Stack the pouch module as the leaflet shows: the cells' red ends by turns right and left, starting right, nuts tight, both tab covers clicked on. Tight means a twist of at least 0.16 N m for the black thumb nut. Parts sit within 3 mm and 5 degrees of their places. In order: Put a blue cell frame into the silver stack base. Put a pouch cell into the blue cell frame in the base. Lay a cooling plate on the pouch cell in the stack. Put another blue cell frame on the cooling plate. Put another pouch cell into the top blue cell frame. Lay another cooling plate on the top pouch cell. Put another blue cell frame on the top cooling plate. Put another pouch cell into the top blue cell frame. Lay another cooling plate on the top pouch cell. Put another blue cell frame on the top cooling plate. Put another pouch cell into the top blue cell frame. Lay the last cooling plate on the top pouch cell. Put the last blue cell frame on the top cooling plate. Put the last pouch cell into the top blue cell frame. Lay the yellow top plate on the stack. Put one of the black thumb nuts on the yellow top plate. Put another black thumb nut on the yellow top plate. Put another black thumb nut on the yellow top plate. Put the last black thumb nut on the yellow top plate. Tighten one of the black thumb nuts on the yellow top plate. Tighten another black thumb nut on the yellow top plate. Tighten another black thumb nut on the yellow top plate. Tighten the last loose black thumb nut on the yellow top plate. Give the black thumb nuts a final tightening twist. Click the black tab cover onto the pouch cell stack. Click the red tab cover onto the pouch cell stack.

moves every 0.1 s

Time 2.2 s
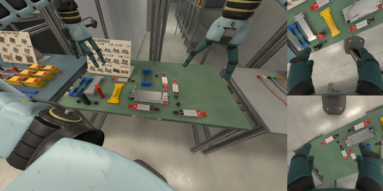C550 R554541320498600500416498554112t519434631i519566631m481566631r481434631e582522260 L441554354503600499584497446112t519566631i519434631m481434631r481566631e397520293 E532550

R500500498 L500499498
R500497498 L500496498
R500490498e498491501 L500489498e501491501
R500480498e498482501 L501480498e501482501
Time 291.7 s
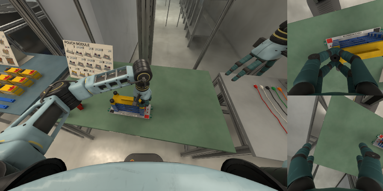C554 R612566330498600499403498476112t519434631i519566631m481566631r481434631e622545264 L498613320497600500408497539000t519503630i519496631m481496631r481503631e426571301 E500554

Lt500496499i500506498m500507497r500494497
L499502499t500494497i500510495m500510495r500490495
L498504501t500494498i500509496m500509496r500491496
L497506501t499497499i500505498m500505498r500495498
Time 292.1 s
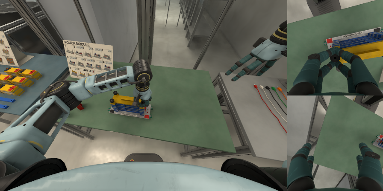C554 R612566330498600499403498476112t519434631i519566631m481566631r481434631e622545264 L498613320497600500408497539000t519503630i519496631m481497631r481503631e426571301 E500554

L497507500t499496499i500507497m500507497r500493497
L497507500t500498499i500503498m500504498r500496498
L498507499t500499499i500502499m500502499r500498499
L499506499
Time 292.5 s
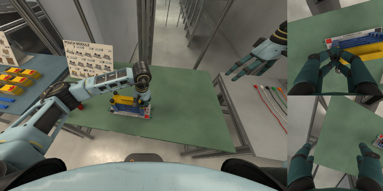C554 R612566330498600499403498476112t519434631i519566631m481566631r481434631e622545264 L497616320497600500408497539000t519503631i519496631m481497631r481503631e425572301 E500554

L499506499t499498499i500505498m500505498r500495498
L499507499t499497499i500506498m500506497r500494497
L499507499i500506497
Lt500497499i500504498m500505498r500495498
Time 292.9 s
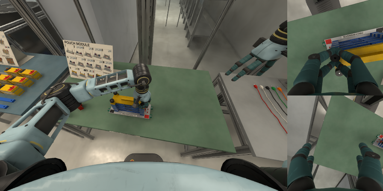C554 R612566330498600499403498476112t519434631i519566631m481566631r481434631e622545264 L497618320497600500408497539000t519503631i519496631m481497631r481503631e425573301 E500554

Lm500504498r500496498
hold
Lt500498499
hold
Lm500505498r500495498
R498500499500498500500t500512500i500488500m500488500r500512500 Lt499499499i500503498m500503498r500497498
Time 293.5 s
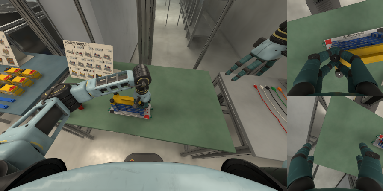C554 R612566331498600499403498476112t519434631i519566631m481566631r481434631e622545264 L497619320497600500408497539000t519503631i519496631m481497631r481504631e425573301 E500554

R495500498500496500500 Lt499505500i500497500m500497500r500503500
R491502498500490500500t500511500i500489500m500489500r500511500 L498493500t499510500i500491500m500491500r500509500
R486503497500482500500t500511499i500490499m500490499r500510499 L496480501500499500500t500511501i500489501m500489501r500511501
R480506497500473500500t500511500i500489500m500489500r500511500 L491473503500496500500t500509501i500489501m500490501r500510501
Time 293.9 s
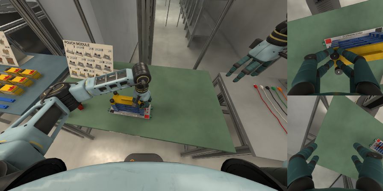C554 R610567330499600498407498464084t519451631i519551631m481551631r481449631e622546264 L497615321497600501408497538008t519513631i519488631m481488631r481512631e425572301 E500554

R474507497500465500500t500511500i500489500m500489500r500511500 L484476507500493500500t500504500m500495500r500505500
R470509497500461500500t500512500i500488500m500488500r500512500 L475484511500490500500i500498500
R468509496500458500500t500512500i500489500m500489500r500511500 L468492515500487500500
R467510495500457500500t500512500i500489500m500489500r500511500 L464496517500485500500
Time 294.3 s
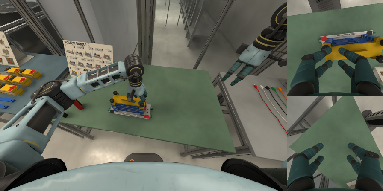C554 R601570331500600498431498427056t519466631i519538631m481538631r481462631e622547265 L489610325497600500404497527015t519515631i519484631m481485631r481515631e420569300 E500554

R467510495500457501500t500512500i500488500m500488500r500512500 L464499517500485500500
R467510496500457501500t500512500i500488500m500488500r500512500 L464499516500485500500
R468510496500457501500t500512500i500488500m500488500r500512500 L464499516500485500500
R468510495500457500500t500506500i500487500m500487500r500513500 L464500516500485501500
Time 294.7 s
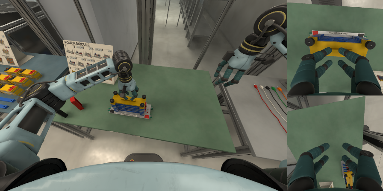C554 R591573331500600498474498403028t519480631i519524632m481524632r481476631e621548266 L478610330498600499401498510015t519515631i519484631m481485631r481515631e412569297 E500554

R468510495500457500500t500506500i500494500m500494500r500508500 L463501517500485501500
R468510495500457500500i500494500m500494500r500506500 L464501518500485500500
R469511495500457501500t500504499i500494498m500494498r500505498 L465501518500485500500
R469511495500457501500t500510496i500484494m500484494r500515494e496502509 L465500517500485500500
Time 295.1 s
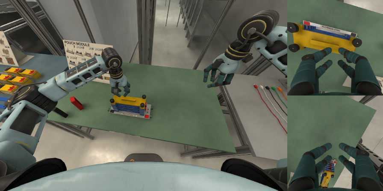C554 R580577331502600498523498403014t519485631i519516631m481516631r481484631e620549270 L467610336498600499400498493015t519515631i519484631m481485631r481515631e406568294 E500554

R470512495500457501500t500501500i500498500m500498500r500502500 L465499518501485500500
R470511496500457500500t500498501 L467502516501486501500
R470512495500457500500 L472508513501488501500
R470512495500457500500r500497501 L480510508500492501500
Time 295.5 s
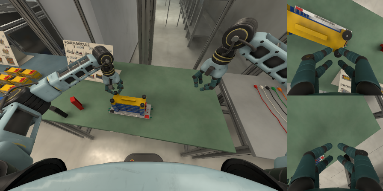C554 R569581331502600499566498425012t519486631i519514631m481514631r481486631e618550273 L457612342498600499403497478015t519515631i519484631m481485631r481515631e402567292 E500554

R470512495500457501500 L489508504500495500500
R471511496500457501500
R471510497500457501500
R471510497500457500500
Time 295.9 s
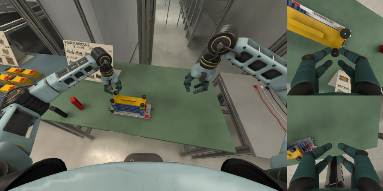C554 R558585330502600500594498465013t519485631i519515631m481515631r481485631e615552278 L455613342498600498403497475015t519515631i519484631m481485631r481515631e401568291 E500554

R470510497500457500500
R470509497501457500500
R469509497501457501500
R469510496500457501500e485503516
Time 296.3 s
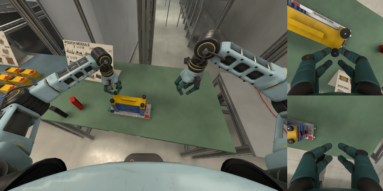C554 R547588329502600501599498513013t519485631i519515631m481515631r481485631e610554283 L455613342498600498403497475015t519515631i519484631m481485631r481515631e401568291 E500554

R469511495500457501500
R469510495500457500500
R469510495500457500500
R469510495500457500500
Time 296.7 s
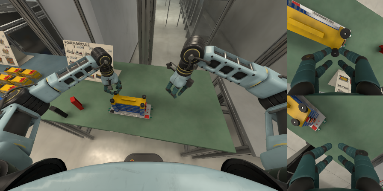C554 R536592327502600502581498559013t519485631i519515631m481515631r481485631e605555289 L455613342498600499403497475015t519515631i519484631m481485631r481515631e401568291 E500554

R470511495500457501500
R470511496500457501500
R469511496500457501500
R468511496500457501500
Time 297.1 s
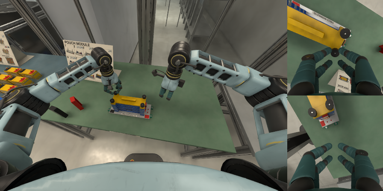C554 R526596324500600502544498590013t519485631i519515631m481515631r481485631e598557294 L455613342498600499403497475015t519515631i519484631m481485631r481515631e401568291 E500554

R467510496500457500500
R468510496501457500500
R469510495500456500500
R470511495500456501500
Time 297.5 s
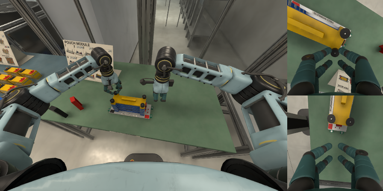C554 R516599322500600501496499600013t519485631i519515631m481515631r481485631e590558298 L456613342498600499403497475015t519515631i519484631m481485631r481515631e402568291 E500554

R471511495500457501500
R471512495500457501500
R471511496500457501500
R471511496500457501500
